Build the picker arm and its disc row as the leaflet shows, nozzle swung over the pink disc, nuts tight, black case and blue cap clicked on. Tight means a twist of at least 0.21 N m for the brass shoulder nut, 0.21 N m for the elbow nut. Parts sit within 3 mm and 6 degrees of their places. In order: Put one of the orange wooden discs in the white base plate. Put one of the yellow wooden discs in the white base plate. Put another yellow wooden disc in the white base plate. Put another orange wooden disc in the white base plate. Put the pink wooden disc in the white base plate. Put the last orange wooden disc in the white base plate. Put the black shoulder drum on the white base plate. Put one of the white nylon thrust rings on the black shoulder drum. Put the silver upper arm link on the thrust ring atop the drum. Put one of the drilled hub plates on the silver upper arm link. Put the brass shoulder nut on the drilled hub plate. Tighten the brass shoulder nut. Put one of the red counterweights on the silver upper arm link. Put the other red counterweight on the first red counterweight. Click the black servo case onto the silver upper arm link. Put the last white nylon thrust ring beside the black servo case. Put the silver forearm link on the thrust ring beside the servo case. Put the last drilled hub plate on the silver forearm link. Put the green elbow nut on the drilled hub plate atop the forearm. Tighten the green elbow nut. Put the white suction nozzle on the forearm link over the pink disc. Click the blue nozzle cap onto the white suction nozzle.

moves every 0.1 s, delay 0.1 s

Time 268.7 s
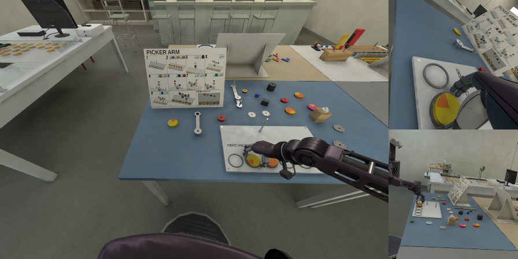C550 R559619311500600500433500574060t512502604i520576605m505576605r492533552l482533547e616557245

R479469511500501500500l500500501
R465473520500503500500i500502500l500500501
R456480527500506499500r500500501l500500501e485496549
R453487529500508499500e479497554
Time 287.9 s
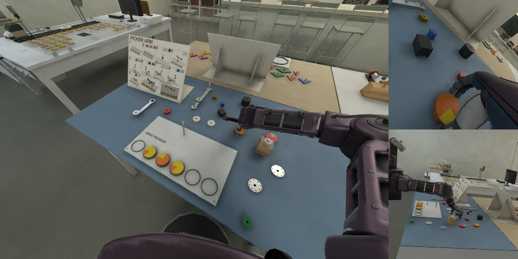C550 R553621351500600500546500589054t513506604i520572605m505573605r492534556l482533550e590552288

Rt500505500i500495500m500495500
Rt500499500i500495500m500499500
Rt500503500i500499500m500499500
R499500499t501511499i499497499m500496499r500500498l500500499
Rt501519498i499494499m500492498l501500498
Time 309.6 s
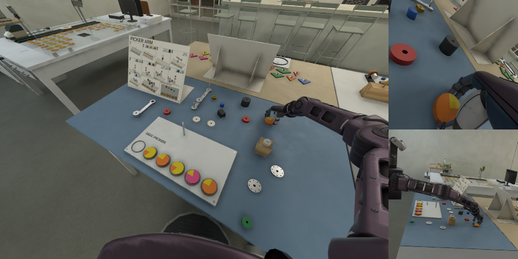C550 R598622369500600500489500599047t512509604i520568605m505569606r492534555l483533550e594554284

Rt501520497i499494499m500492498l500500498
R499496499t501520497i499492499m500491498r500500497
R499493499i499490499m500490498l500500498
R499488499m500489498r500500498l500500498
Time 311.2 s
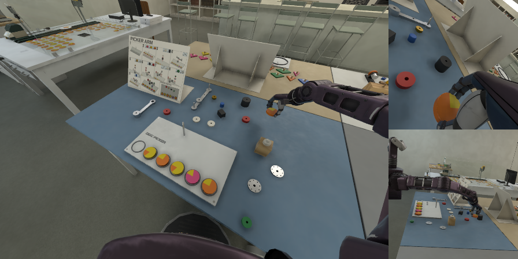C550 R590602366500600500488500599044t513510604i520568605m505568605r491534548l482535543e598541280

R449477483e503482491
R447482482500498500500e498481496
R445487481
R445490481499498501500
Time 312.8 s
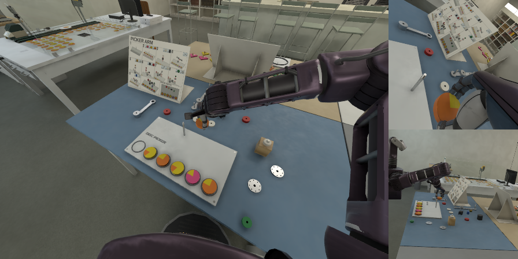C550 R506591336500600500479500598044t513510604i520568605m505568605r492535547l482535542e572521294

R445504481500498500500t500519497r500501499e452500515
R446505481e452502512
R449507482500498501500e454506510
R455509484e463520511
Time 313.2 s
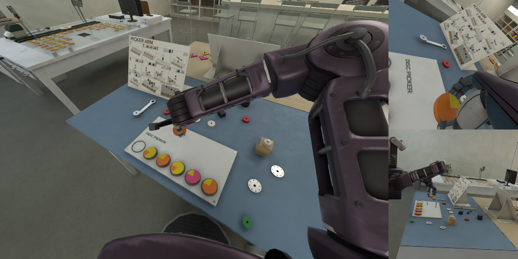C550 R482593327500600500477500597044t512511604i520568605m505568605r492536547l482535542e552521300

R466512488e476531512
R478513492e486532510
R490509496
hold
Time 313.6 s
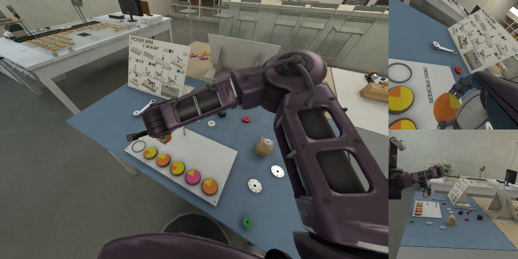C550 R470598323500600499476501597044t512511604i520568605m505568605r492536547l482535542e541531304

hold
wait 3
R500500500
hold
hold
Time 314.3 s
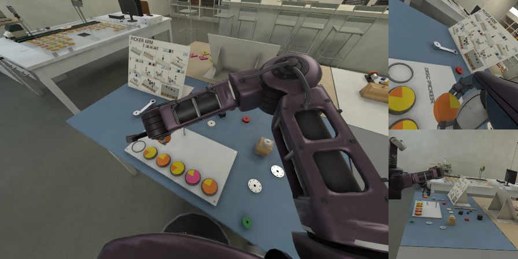C550 R470598323500600500476500597044t512511604i520568605m505568605r492536547l482535542e540532304

R500500499500500499500
hold
hold
B502501505
B507503518
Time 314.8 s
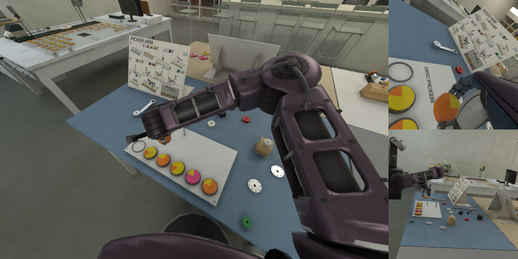C550 R470598323500600500476500597044t512511604i520568605m505568605r492536547l482535542e540532304

B513505535
B519508550
B523510560
B525511563
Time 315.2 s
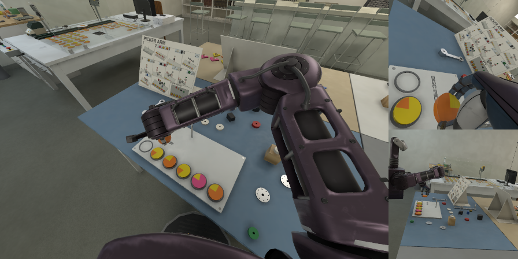C550 R470598323500600500476500597044t512511604i520568605m505568605r492536547l482535542e540532305

B522509558
B518507548
B511505531
hold
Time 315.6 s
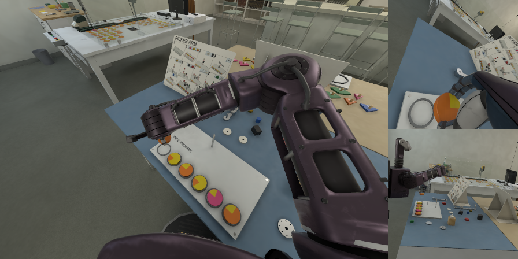C550 R470598322500600499476501597044t512511604i520568605m505568605r492536547l482535542e539532305

hold
hold
hold
hold
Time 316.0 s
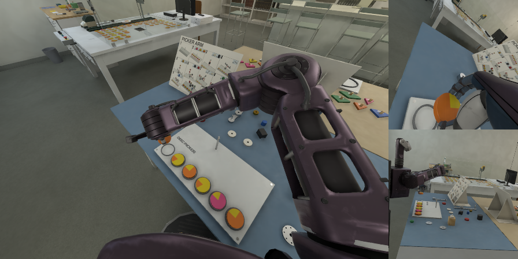C550 R470598322500600500476500597044t512511604i520568605m505568605r492536547l482535542e540532304

hold
hold
R499501499
R498508499e501514503
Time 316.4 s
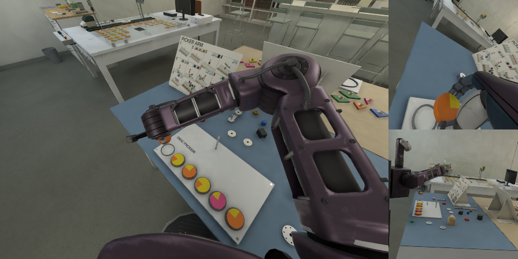C550 R470598323500600500476500597044t512511604i520568605m505568605r492536547l482535542e540532304

R497517499e500526505
R498526499t502519497e501537505
R499531499e504543504
R500529499
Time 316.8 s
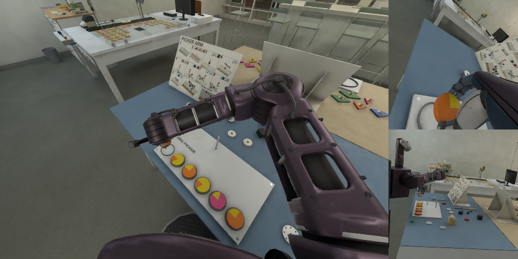C550 R469606323500600500476501597044t512511604i520568605m505568605r492536547l482535542e540541306

R500522499e504533500
R499513499e501525499
hold
hold
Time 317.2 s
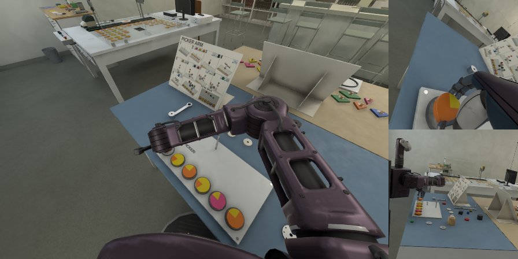C550 R469614322501600500476501597044t512510604i520568605m505568605r492536547l482535542e541555306

hold
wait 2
R501504499
R502509499e504512499
R502510499e503518498
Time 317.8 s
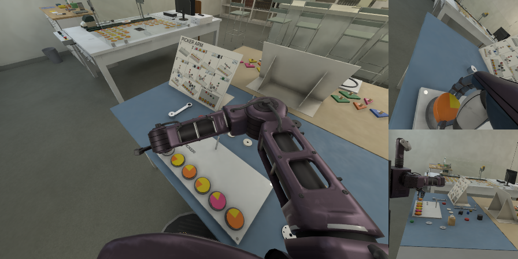C550 R469614323500600500476500597044t512510604i520568605m505568605r492536547l482535542e541556306

R501508500e503515498
R500506500
R499505499
R499503499
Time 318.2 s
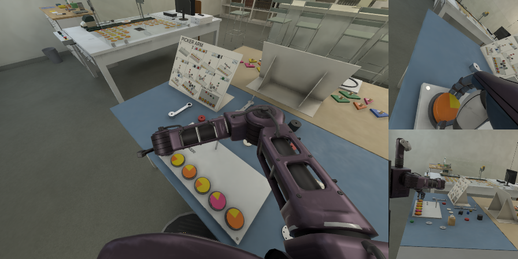C550 R470618323500600500476500597044t512510604i520568605m505568605r492536547l482535542e542561305

R499502499
R500501500
hold
hold
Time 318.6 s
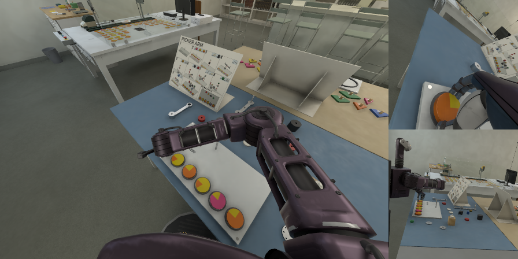C550 R470619322500600500476500597044t512510604i520568605m505568605r492536547l482535542e542562305

hold
R499500499500499500500t500510499i500495499m500495499
Rt500499500i500499500m500499500e502506499
R500500499500499500500t500498500i500502500m500502500
Rt500496500i500505500m500504500
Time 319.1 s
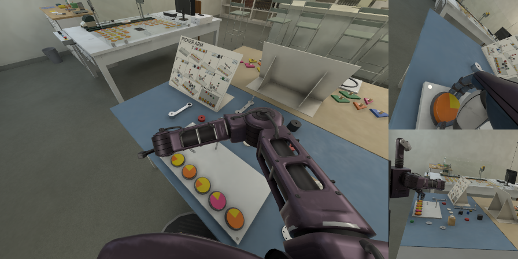C550 R470619323500600500475500597047t512509604i520568605m505568605r492536547l482535542e543563305

Rt500493500i500508500m500508500r500500501l500500501
Rt500494500m500508500r500498505l500498504
Rt500497500i500503500m500504500r500499504l500499503
R499492500r500498504l501499505
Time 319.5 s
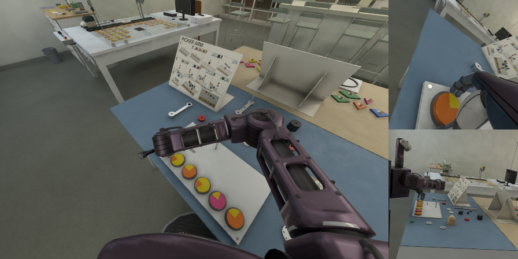C550 R470619322500600500474500597061t512502604i520576605m505577605r492535550l482534545e543564305

R500479500m500499500r500499504e500480503
R506466501i500501500m501500500l500499503e507463504
R516457503m500501500r500500503l500499502
R529457505500501500500l500500501e525439496
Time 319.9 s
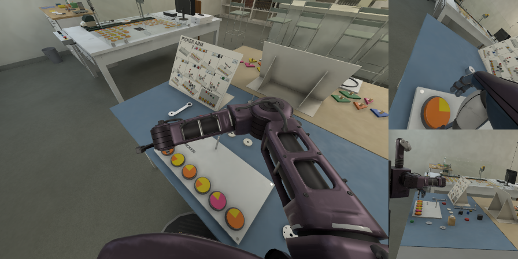C550 R472609323500600500474500597061t512502604i520576605m506576605r492533554l482533549e544556306

R541463508500502500500e531431490
R549471510500504500500e537437483
R552479511499504500500e543463481
R555485512500505499500m500499500e547481480
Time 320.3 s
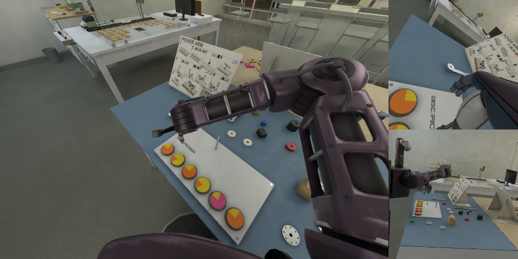C550 R488596327500600500478500598062t512502604i520577605m505577605r492533555l482533550e556532303

R556488512500505499500e547493479
R556492511500505499500e547496476
R555493511500505500500e544498474
R555495512500505500500e543505473
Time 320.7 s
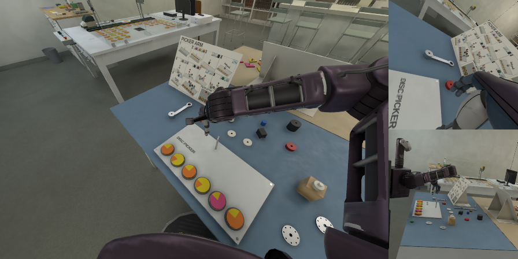C550 R511591332500600500485500599061t512502604i520577605m505576605r492533555l482533550e576527294

R556496512500505500500
R557498512500505499500
R556498512500505499500
R555499512500505499500
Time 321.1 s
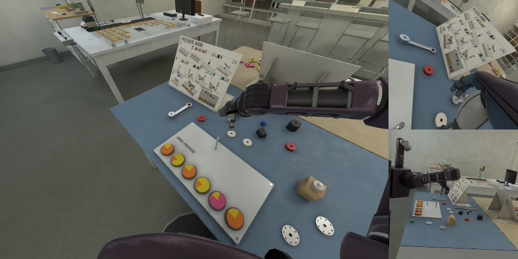C550 R534590338500600500491500600061t512502604i520577605m505576605r492533555l482533550e592530283

R555499512500505499500
R556500512500505500500e519505475
R556500512500505500500e516504477
R556500512500505499500e513505481
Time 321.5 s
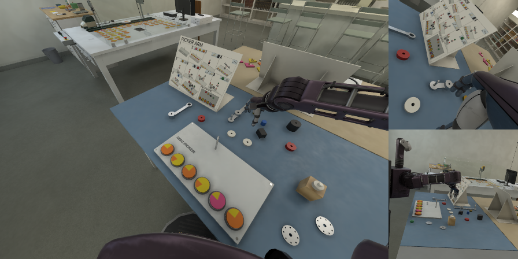C550 R555590343500600500498500600061t512502604i520577605m505576605r492533555l482533550e602533272

R555500512500505499500e511507484
R555502512500505500500e509508487
R556503512500506500500e507508490
R556504512501506499500e504507495
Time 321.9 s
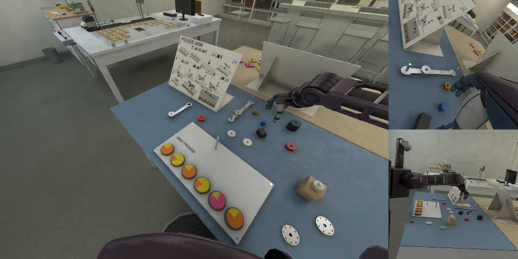C550 R581591349500600499505501600061t512502604i520577605m505576605r492533555l482533550e607535265

R555505511501505499500
R555507511500505499500
R555509512500505499500
R551514511501504499500
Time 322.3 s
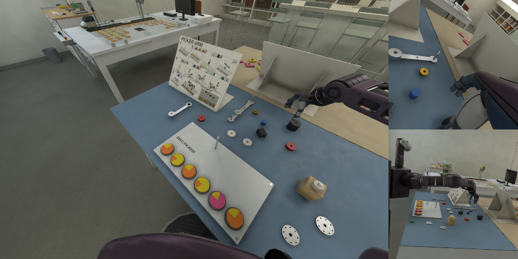C550 R604593354500600499513501599061t512502604i520577605m505576605r492533555l482533550e608539265

R545518510501504500500
R534521507
R520522505500502499500
R509518502
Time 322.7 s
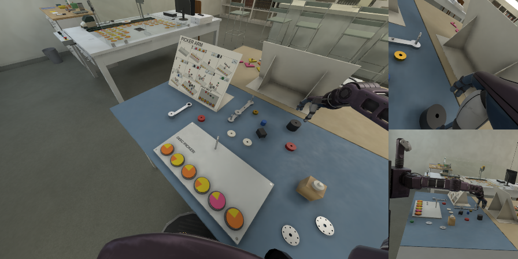C550 R621601358499600500517501599061t512502604i520577605m505576605r492533555l482533550e606546270

hold
hold
hold
hold
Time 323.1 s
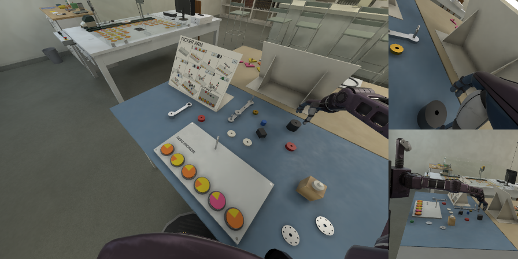C550 R623605358500600500518500598061t512502604i520577605m505576605r492533555l482533550e605548271

hold
R498499500
R497498499
hold
R499499499
hold
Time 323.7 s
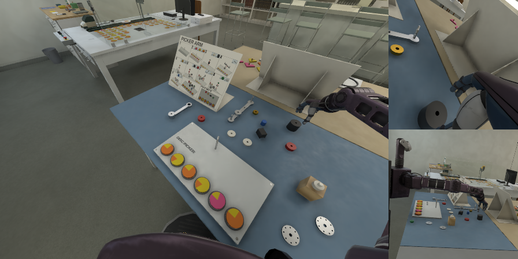C550 R623605358500600500518500598061t512502604i520577605m505576605r492533555l482533550e605548271

hold
R498511499
R498522500e497508504
R498526500
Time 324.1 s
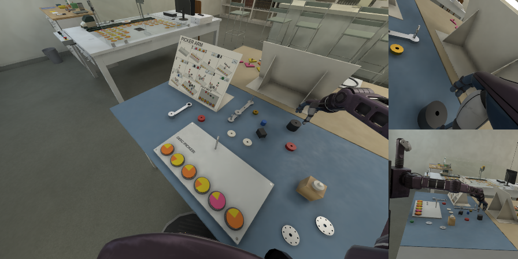C550 R623605358500600500518500598061t512502604i520577605m505576605r492533555l482533550e605549272

R499521500t500505500i500496500m500495500
R499514499
R499508499t500505500i500496500m500495500
R499504499t500505500i500495500m500495500
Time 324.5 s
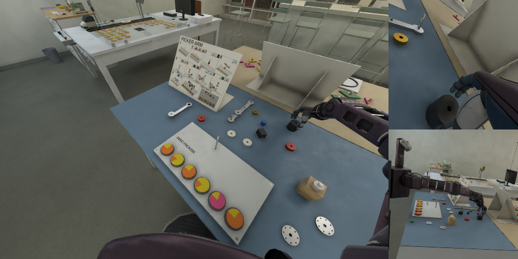C550 R622615359500600499518501598055t512506604i520574605m505573605r492533555l482533550e604553273

Rt500505500m500495500
Rt500504500i500495500m500495500
Rt500504500i500495500m500495500
Rt500499500i500495500m500498500
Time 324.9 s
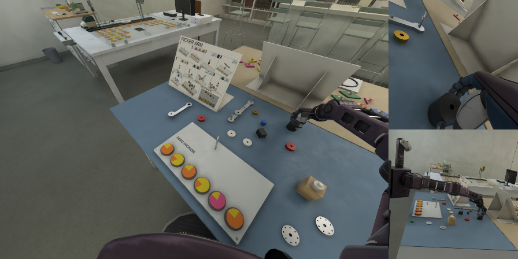C550 R622617359500600500518500598044t512511604i520569605m505567605r492533555l482533550e603554274

Ri500495500m500500499
Ri500494500m500501500
R498498499t500505500i499498500m500497500
R498496499t501515498i499496499m500493499r500501498l500500499
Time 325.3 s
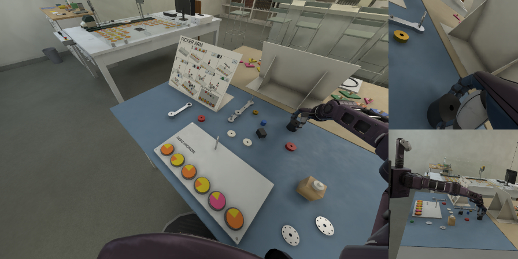C550 R623617359500600500518500598043t512509604i521563606m505566605r492533555l482533550e603554274

R499493499t502524496i499492498m500489497r500500497l500500498
R499488499t502524495i499489498m500489497l501500498
R498484499t502524495i499487498m500488497r500500498l501500498
R498487499r500500498l501500498
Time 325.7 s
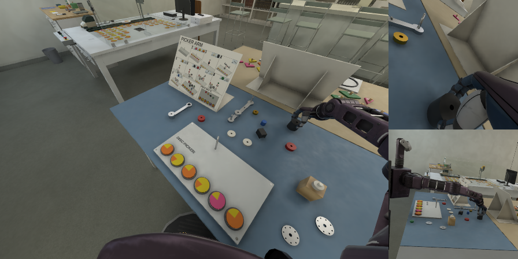C550 R623615358500600500518500598039t513512604i520564605m505565605r492534553l482533548e604553273

Ri499487497r500500498
Rr500500498l500500498
hold
Ri498489498r500500498l500500498
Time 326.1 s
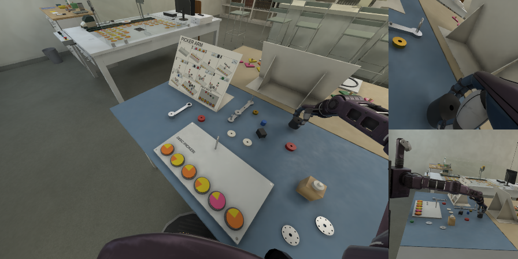C550 R622612358500600500518500598039t513512605i521563605m506564605r492534551l483533546e604551272

R498491499
R497479499
R493465497500499500500r500501499l500501499
R486455495500498500500e505474488
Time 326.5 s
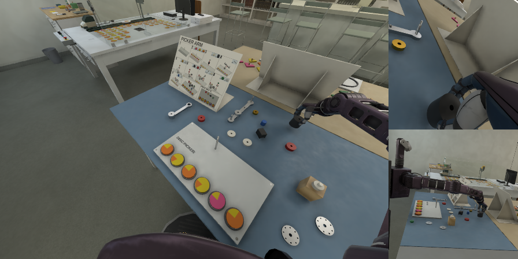C550 R622610358500600500518500598039t513512605i520563605m506564605r492533549l482533544e605550272

R477451492500497500500e506471485
R468454489500496500500
R459461487500495499500r499501499l500501499
R453470485500496499500
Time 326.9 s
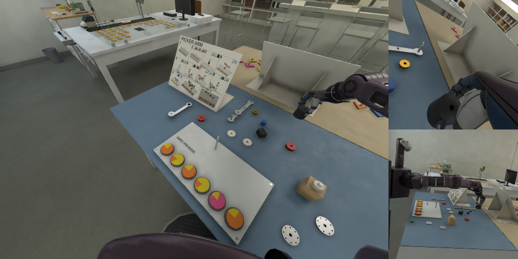C550 R614590356500600500514500599039t513512604i520563606m506564605r492534548l482534543e607539266

R449477484499496500500
R446483482499496500500
R445489482499495500500
R444494482500495500500e498489498
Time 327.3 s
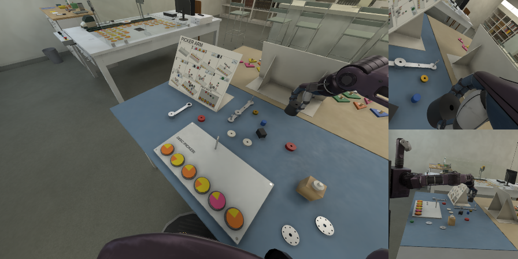C550 R597581350502600500509500600039t513512604i520563606m506564605r491535547l482535543e609534261

R443497483500496500500
R443498483500496500500
R443499483499495500500
R445500482499495500500
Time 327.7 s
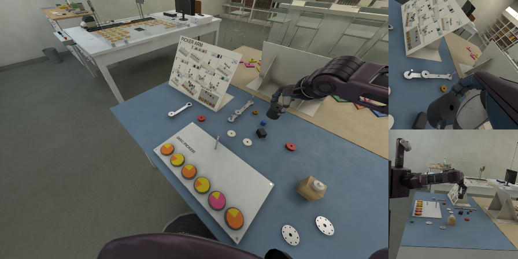C550 R575579343503600500503499600039t513512604i520563606m506564605r491535547l482535543e607529262

R444501482499496500500
R445501482500496500500e484488520
R444503483500496500500e480486523
R444504483500496500500
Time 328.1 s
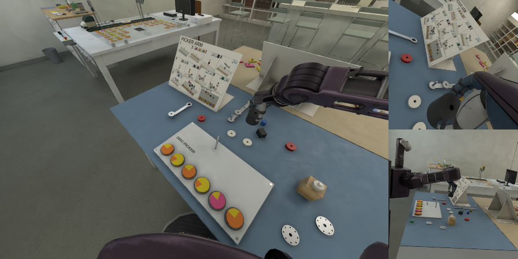C550 R553579336503600500497500600039t513512604i520563606m506564605r491535547l482535543e602526269

R447506483499496500500
R452508484500496500500
R461511487500497500500
R473514491500498500500
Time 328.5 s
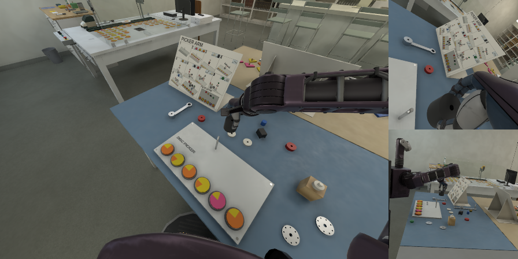C550 R530582328504600500491500600039t513512604i520563606m506564605r491535547l482535543e592522280

R485512495
R493507497500499501500
hold
hold
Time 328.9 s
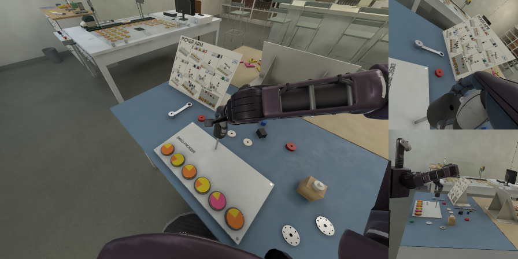C550 R522586325503600501489500599039t513512604i520563606m506564605r491535547l482535543e587524285

R499499500
R499500500
R499504499
R499508499e499502502
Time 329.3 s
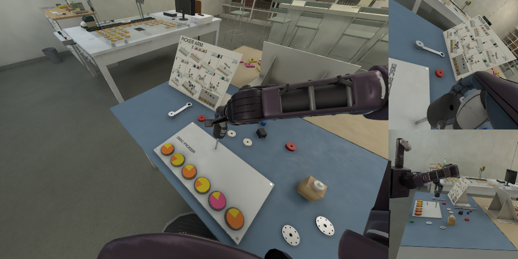C550 R522586325503600501489500599039t513512604i520563606m506564605r491535547l482535543e587524285

R499509499
R499507499
R499505499
R499504500
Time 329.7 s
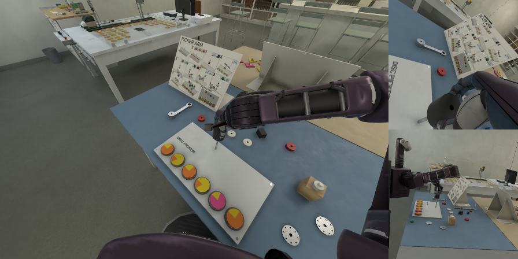C550 R522590325503600501489500599039t513512604i520563606m506564605r491535547l482535543e587525286

R499503500
R499502499t501524495i500488498m499488497r500501500
R499501499
hold
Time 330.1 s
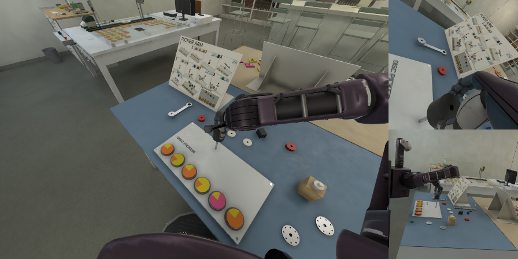C550 R522591325503600500489500599039t513512605i520563606m505564605r491535547l482535543e587526286

hold
hold
R499506499
R499514499
R499523499
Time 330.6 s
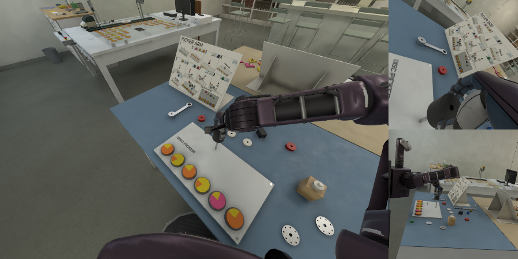C550 R522593325503600500489500599039t512512604i521563606m505564605r491536547l482535542e587527287

R499528500
R499531500e496519508
R499530500
R499525499
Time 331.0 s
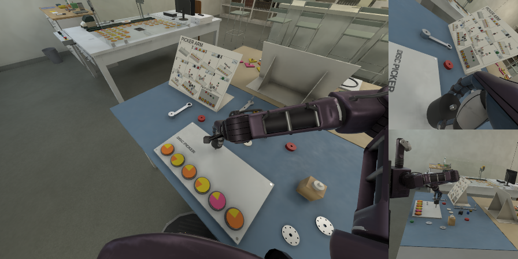C550 R522605325503600500489500599039t512512605i521563606m505564605r491536547l482535542e586535290

R499520499
R499514499
R499509499t501519497i499492499m499491498
R499504499t500506499i500497499m500497499
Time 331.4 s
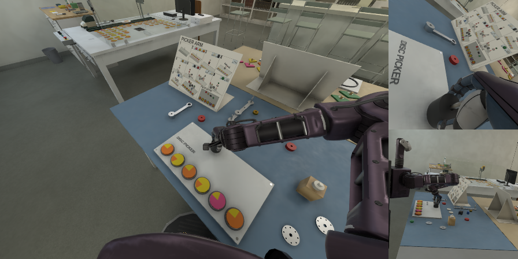C550 R522613325503600500489500599039t512512605i521563606m505564605r491536547l482535542e585541291

R499502499t500499500i500501500m500501500
Rt500497500i500503500m500503500
Rt500495500i500505500m500505500
Rt500492500i499511500m500509500r500500501l500499503
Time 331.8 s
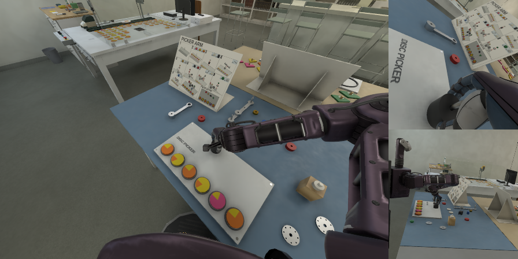C550 R522614325503600501489500599043t512509605i521565606m505566606r491536547l482535542e585542292

Rt500495500i499508500m500507500r500498505
Rt501498500m500504500r500499504l501498505
Rt501501500l500499502
Rr500499503l500500501
